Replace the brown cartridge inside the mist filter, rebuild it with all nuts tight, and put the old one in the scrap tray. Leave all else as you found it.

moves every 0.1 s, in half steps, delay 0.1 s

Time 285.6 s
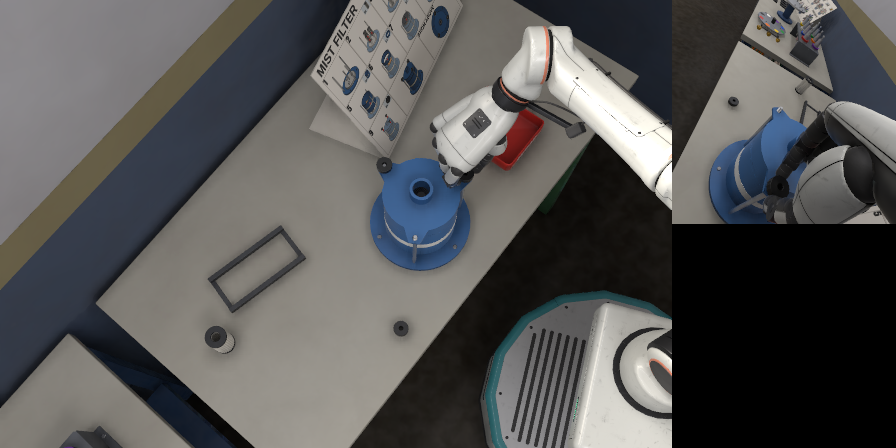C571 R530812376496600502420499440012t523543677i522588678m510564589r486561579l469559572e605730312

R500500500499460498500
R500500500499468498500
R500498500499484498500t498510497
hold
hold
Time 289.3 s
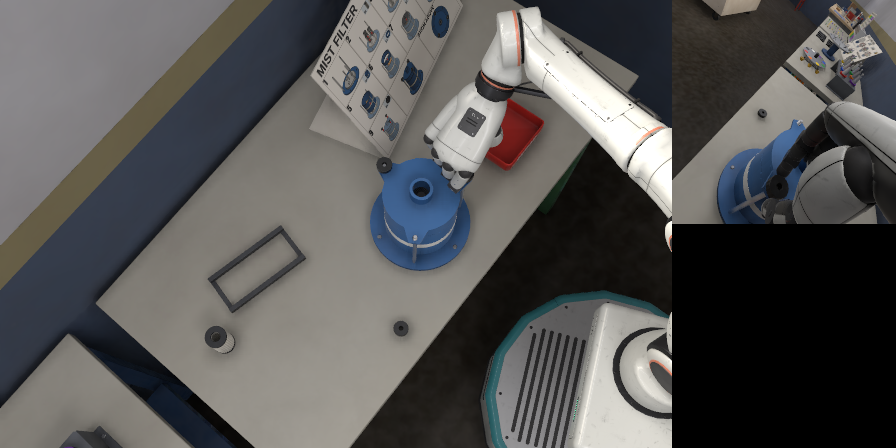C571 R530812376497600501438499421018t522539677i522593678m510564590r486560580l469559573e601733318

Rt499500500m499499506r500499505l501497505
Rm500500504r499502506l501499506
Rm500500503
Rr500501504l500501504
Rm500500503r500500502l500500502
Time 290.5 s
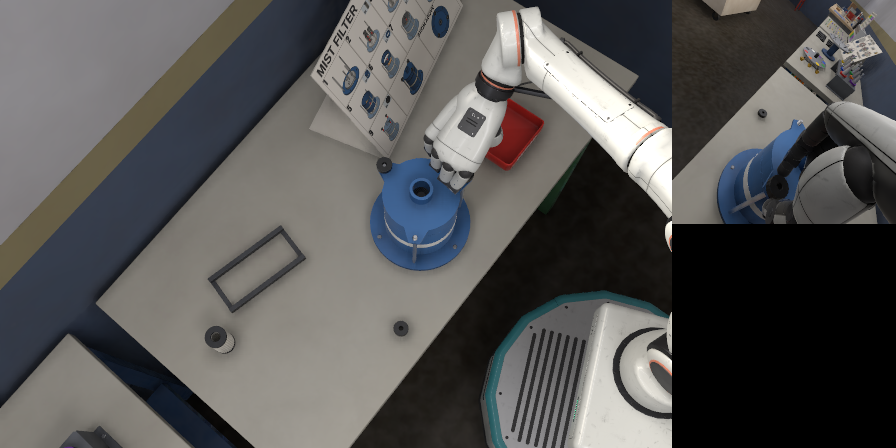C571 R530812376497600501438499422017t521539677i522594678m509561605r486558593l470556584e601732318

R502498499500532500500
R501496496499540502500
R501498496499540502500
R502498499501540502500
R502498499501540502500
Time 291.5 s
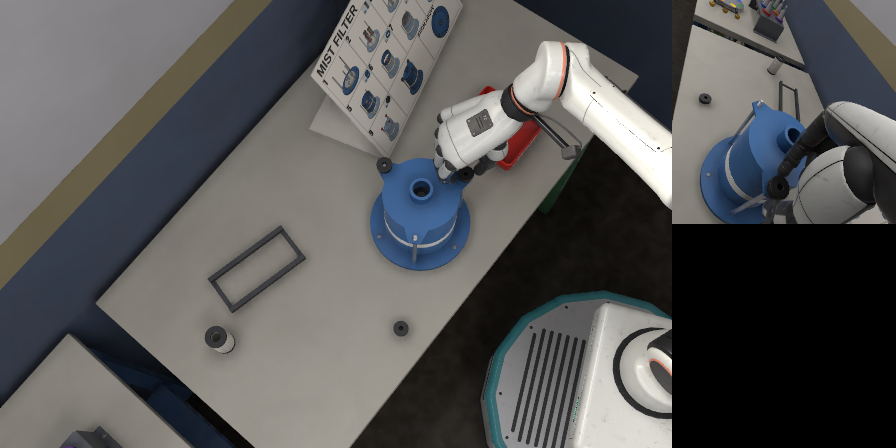C571 R530812375498600501402498479018t521539677i522594678m509562605r486557594l470556584e613726299

R503498497501538502500
R501498496502538501500
R501498498502536501500
R501498498502520501500
R500498500
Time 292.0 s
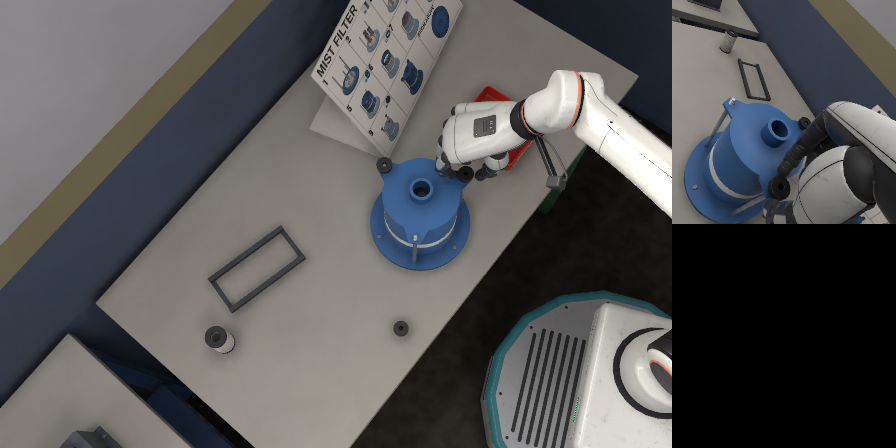C571 R530812375498600502401498513018t521539677i522594678m509562605r486557594l470556584e618726290

hold
hold
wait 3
Rt500504500i500496500
Rt500506500i500494500
Ri500494500
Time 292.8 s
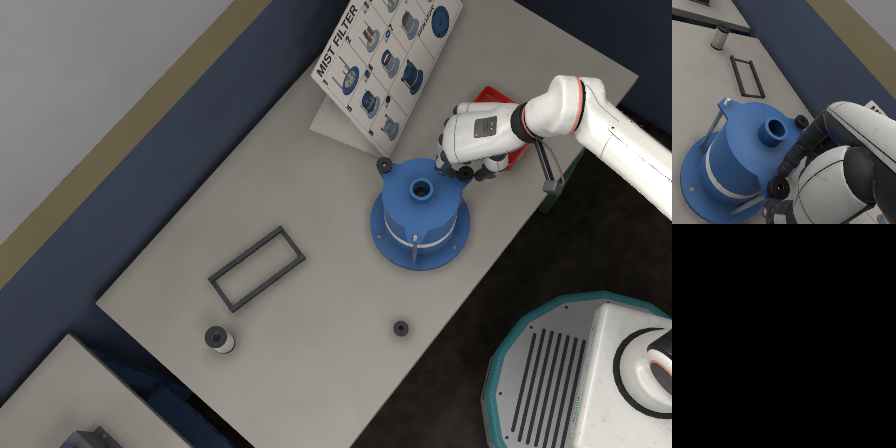C571 R530812375498600502401498514014t521541677i522591678m509562605r486557594l470556584e618726290

Rt500500499i500494500
Rt500504499i500496499
Rt501508498i501492497m500500497r500500497l500500498
Rt501512497i502489496m500499495r500500496l501500496
Rm500500495r500500496
Rm500500495r500500496l501501496
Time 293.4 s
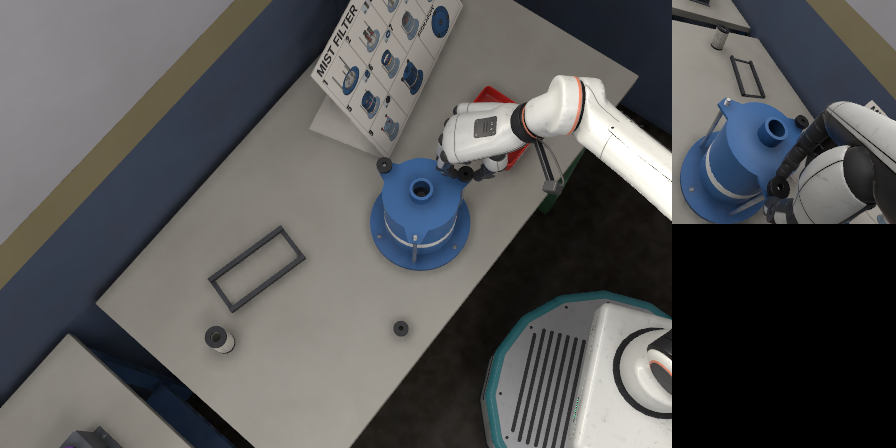C571 R530812375498600502401498514012t521542677i522588678m509562602r486557590l470556582e618726290

Rm500500496r500501496l501501496
Rm500500496r500501496
Rm500500496r500501496l500501497
Rm500500496r500501496l500501497
Rm500500496r500501496l500501497
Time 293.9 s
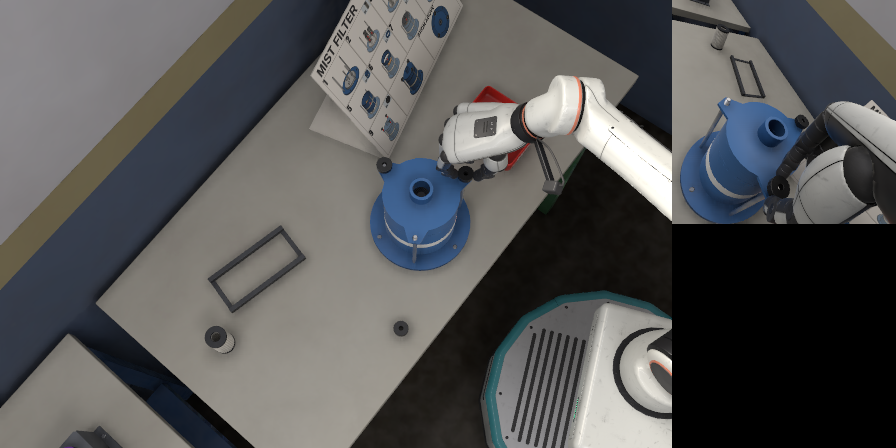C571 R530812375498600502401498514012t522542676i522588678m509562596r486558585l470557576e618726290

Rm500500496r500501496l500501497
Rm500501496r500501497
hold
Rm500501498r499502499l500501499
hold
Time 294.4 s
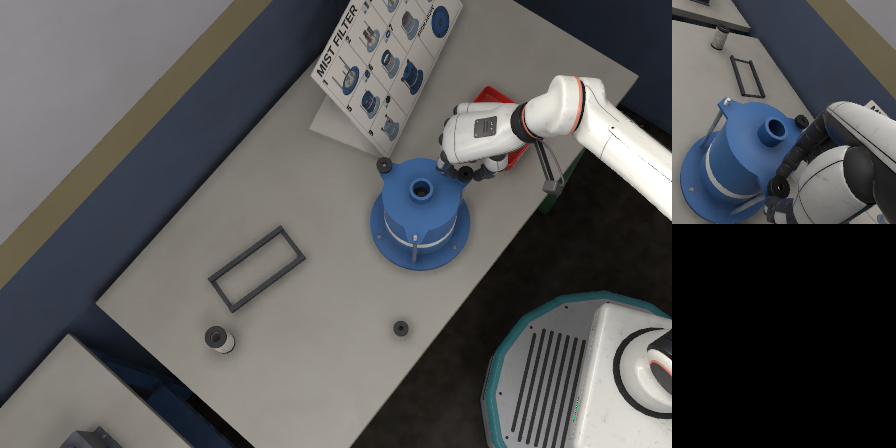C571 R530812375498600502401498514012t522542676i522588678m509564589r485560580l469560572e618726290

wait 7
R501498498500496500500
R501498498500482500500
R500498500500468500500
R500498500500462500500
R500498500500462500500
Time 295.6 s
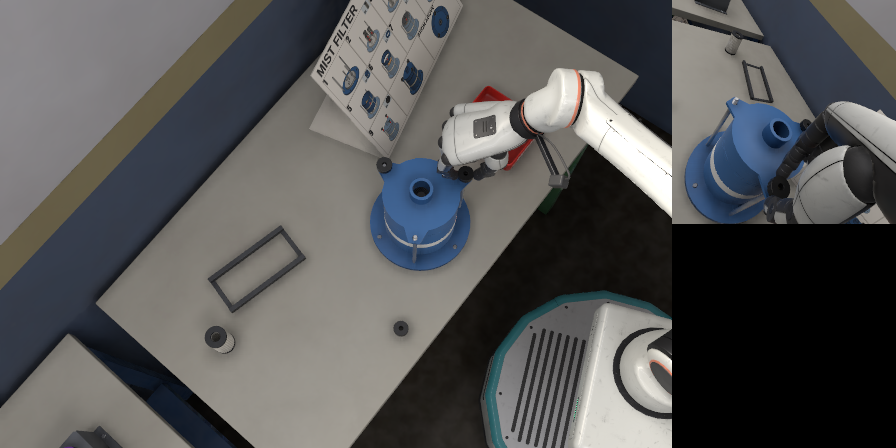C571 R530812375498600503400498497012t522542676i522588678m509564589r485560580l469560572e615726295

R500498500498462499500
R502498501498462499500
R500498500498460499500
R500500500499462498500
R502500501501462498500
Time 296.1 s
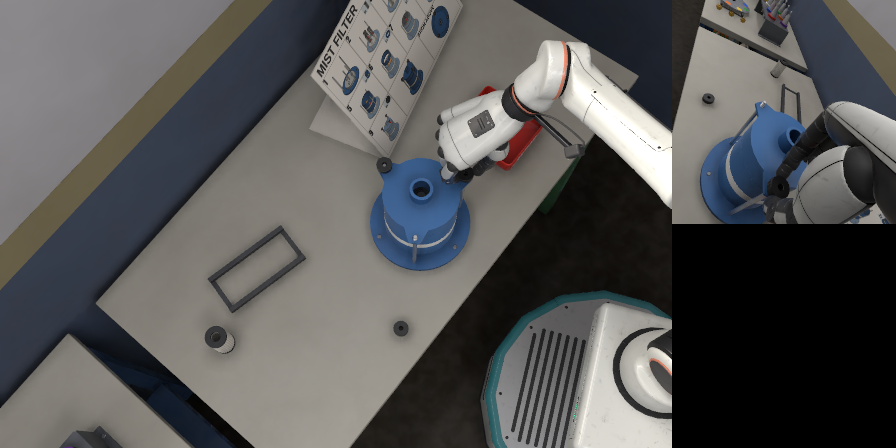C571 R530812375497600502408498461012t522542676i522588678m509564589r485560580l469560572e609728306

R502500501501460498500
R500500500499460498500
R500500500499462498500
R502500501499462498500
R500500500499464498500
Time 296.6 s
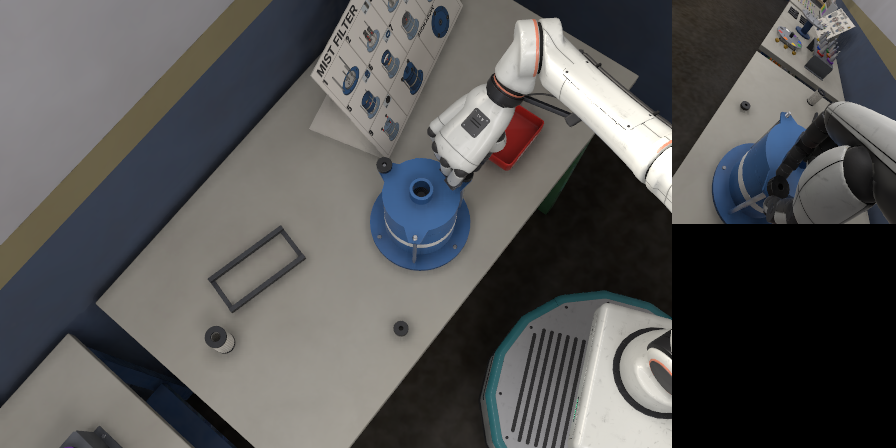C571 R530812376497600502428499430012t522542676i522588678m509564589r485560580l469560572e603731315

R500502500499478498500
hold
hold
R501498498500500500500
hold
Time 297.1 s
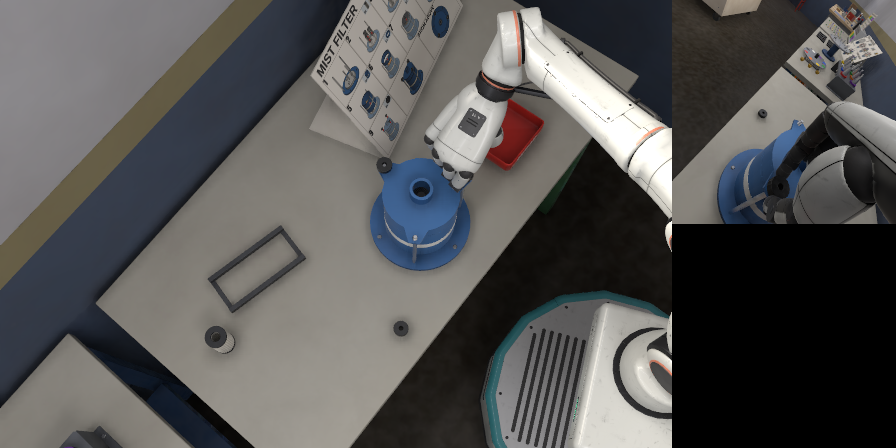C571 R530812376497600501439499421012t522542676i522588678m509564589r485560580l469560572e601732318

hold
R501496498
hold
hold
R502496501
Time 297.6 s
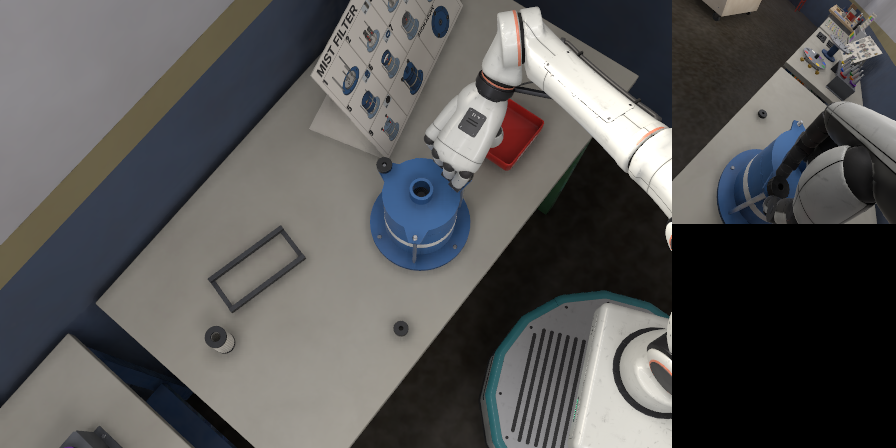C571 R530811376497600501439499421012t522542676i522588678m509564589r485560580l469560572e601732318

hold
R501496498
hold
R501496498
R502496499
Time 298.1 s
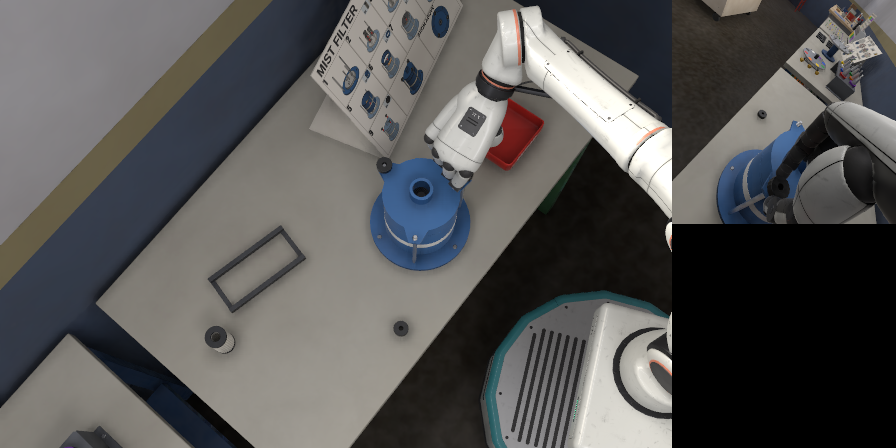C571 R530811376497600501439499421012t522542676i522588678m509564589r485560580l469560572e601732318

hold
hold
hold
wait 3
R501494498t501515496i502486496
R501490498
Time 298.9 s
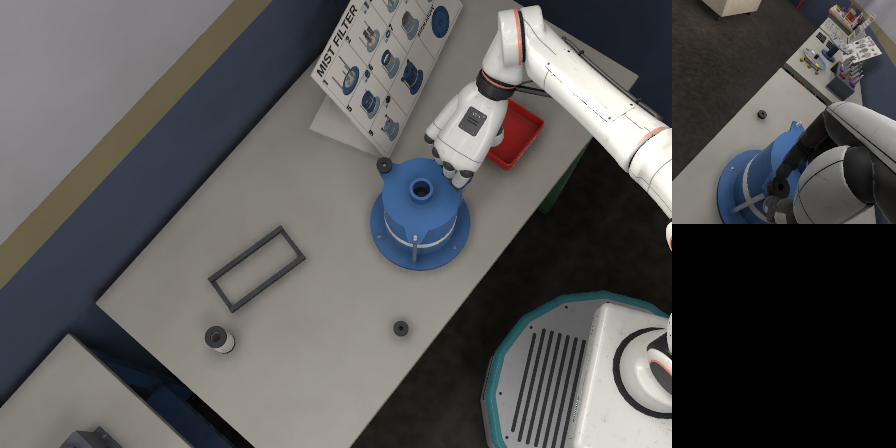C571 R530811376497600501439499421012t521542676i522588678m509564589r485560580l469560572e601732318

R502486499t501516496i502485496
R502486499r500501499
R502488499
R501490498
R501492498
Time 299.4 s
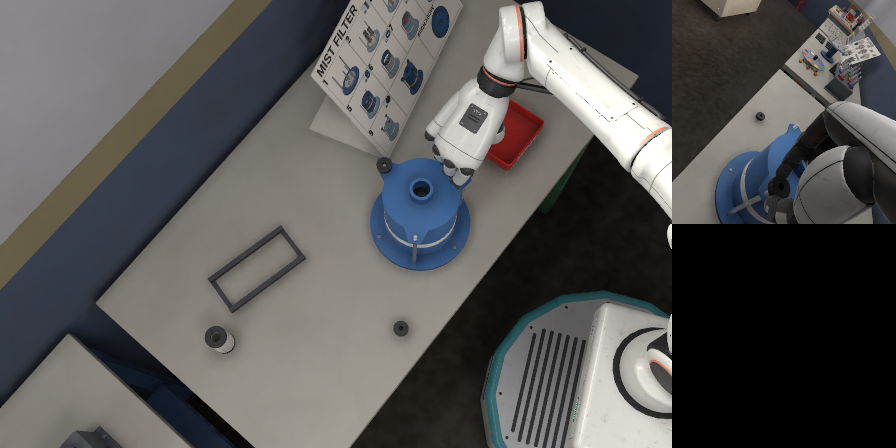C571 R531807376497600501439499421012t520543676i522589678m509564589r486561579l469560572e601732317

hold
hold
hold
R500494500
R500484500t503515496
R501470498
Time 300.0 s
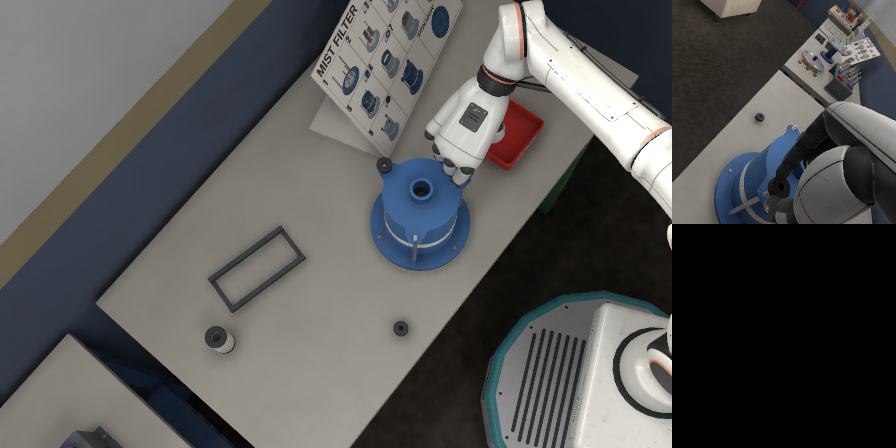C571 R530806376497600501439499421012t520543676i522589678m509564589r486561579l469560572e601732317

R500460494
R488460478500504500500
R475466457500508500500
R466482438500510500500
R462494426500512500500
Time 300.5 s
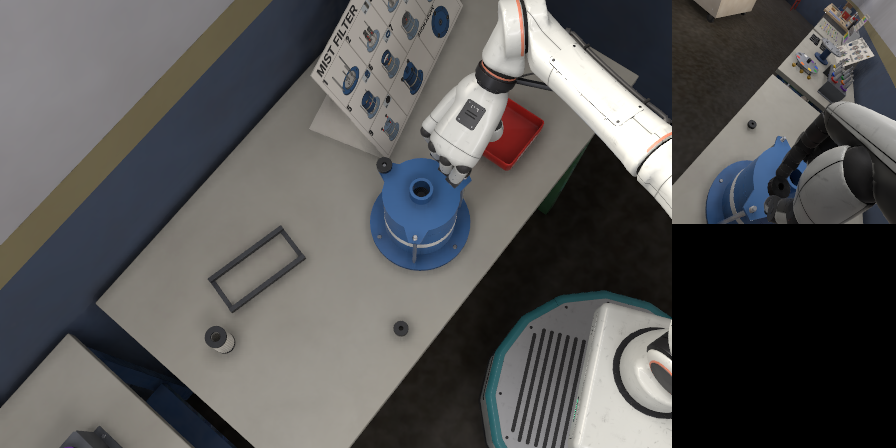C571 R526797369497600501435499424012t521543676i522588678m509564589r486561579l469560572e603730311

R461498422500512500500
R461496422499512502500
R461496422499512502500
R461498422501512502500
R462500424501512504500
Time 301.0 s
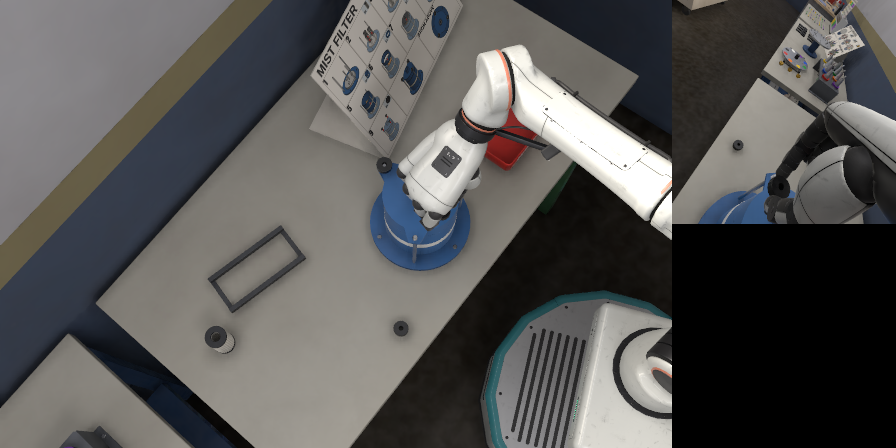C571 R515797348499600501427500432012t521543676i522588678m509564589r486561579l469560572e608727299

R462500426499512504500
R462498426499512504500
R460496425499512504500
R458496425499512502500
R457498429499512502500
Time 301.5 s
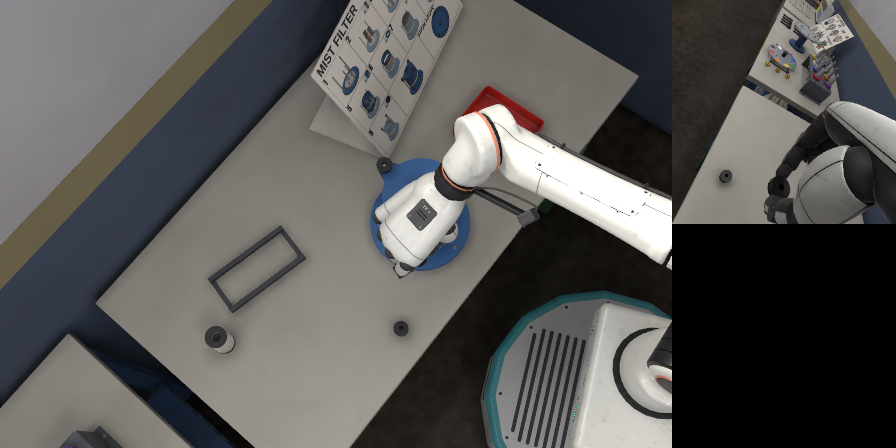C571 R504797328499600502420500441012t521543676i522588678m509564589r486561579l469560572e613726292

R459500427499512504500
R462502426499512504500
R463516428501512504500
R466534438501512504500t504515496
R476556453499512504500
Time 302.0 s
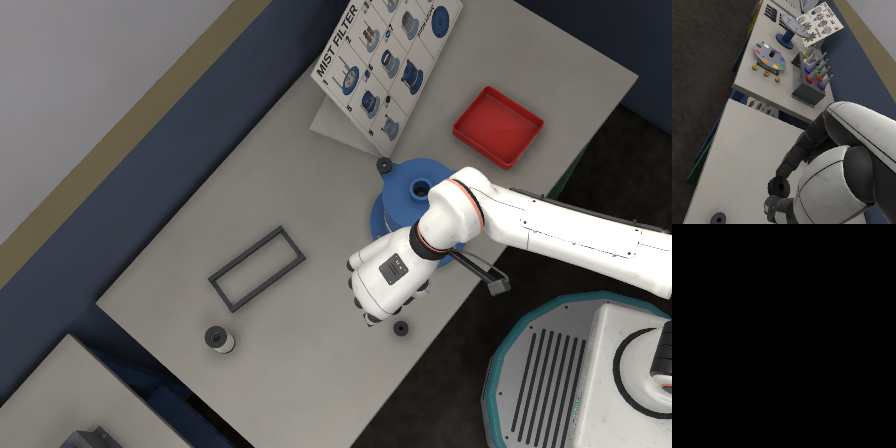C571 R493800308499600503413500450012t521543676i522588678m509564589r486561579l469560572e615726290

R486572469499512504500
R494582484499512504500
R499582496499512502500
R502586501499510502500
R501586502499506502500t501515496
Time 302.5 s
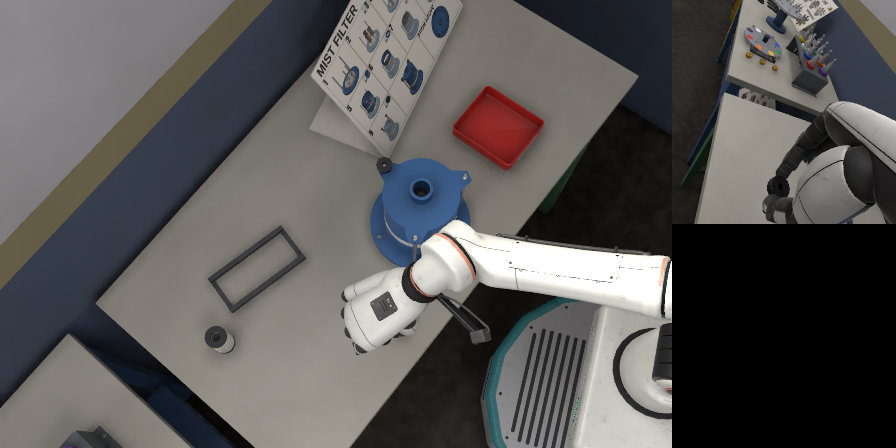C571 R489820302499600502408500460012t523543676i522588678m509564589r486561579l469560572e612726291

R504586501501504502500
R506586502
R506582502
R506576502
R503564503
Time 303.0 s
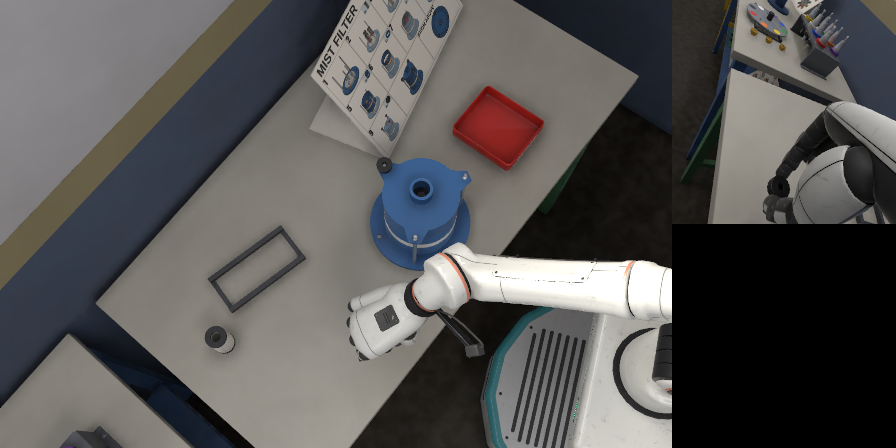C571 R490843302499600502407500462012t523543676i522588678m509564589r486561579l469560572e603727293

R503548503
R504532501
R504520499
hold
R502500501
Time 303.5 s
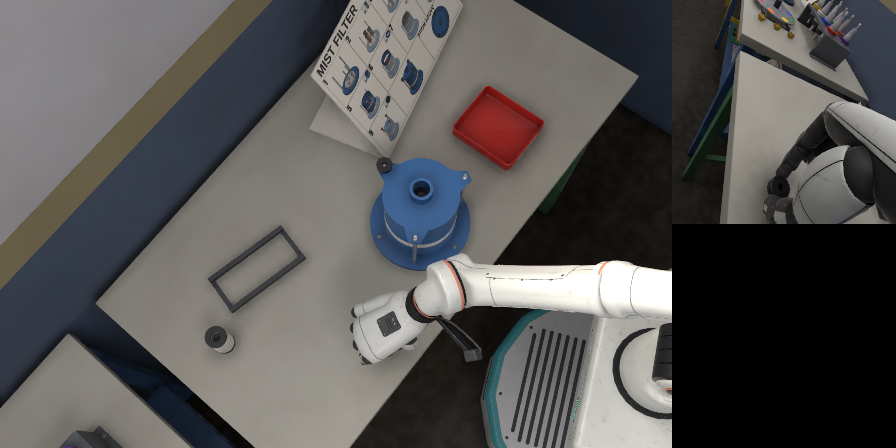C571 R490854302498600503407499463012t523543676i522588678m509564589r486561579l469560572e599728295

hold
hold
Rt500515496i502485495
hold
R500500500
R500504500
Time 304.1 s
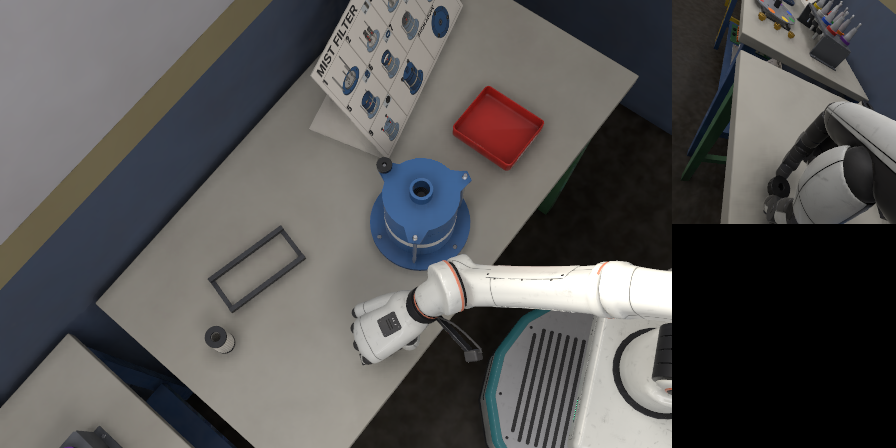C571 R490854302498600503407499463011t521543676i522588678m509564589r486561579l469560572e599728295

hold
R501504502
R501504502
R502504501
R502502501
